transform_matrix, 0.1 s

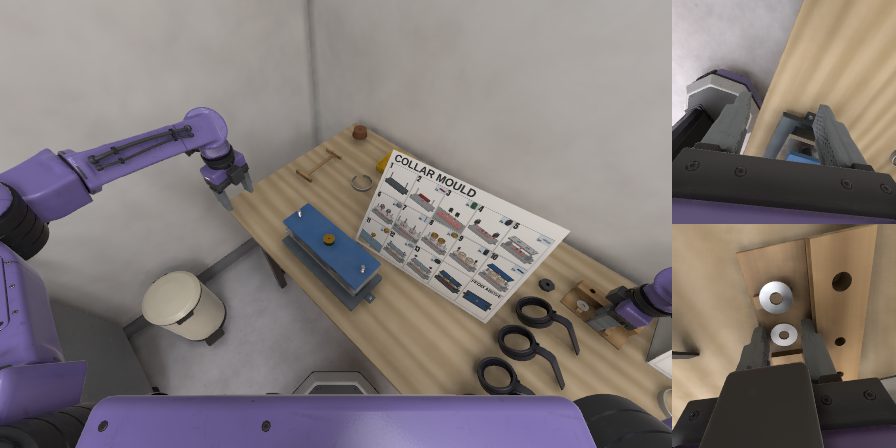R 309 -684 819, 0 1 -100, 58 -82 -1, 36. L 587 264 982, 0 0 -100, 83 -55 0, 66. Base. Head 0 55. Camera 123 -1 1513, 57 0 -82, 0 -100 0
right matrix: 0.816 0.578 -0.003 0.309 0.578 -0.816 0.006 -0.684 0.001 -0.006 -1.000 0.819; gripper: 0.036
left matrix: 0.550 0.835 -0.001 0.587 0.835 -0.550 -0.003 0.264 -0.003 0.001 -1.000 0.982; gripper: 0.066
base: 0.000 0.000 0.000
head: 0.000 0.959

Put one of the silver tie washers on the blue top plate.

right matrix: 0.817 0.577 -0.002 0.309 0.577 -0.817 0.000 -0.684 -0.002 -0.001 -1.000 0.817
left matrix: 0.550 0.835 -0.001 0.587 0.835 -0.550 -0.004 0.264 -0.003 0.001 -1.000 0.982
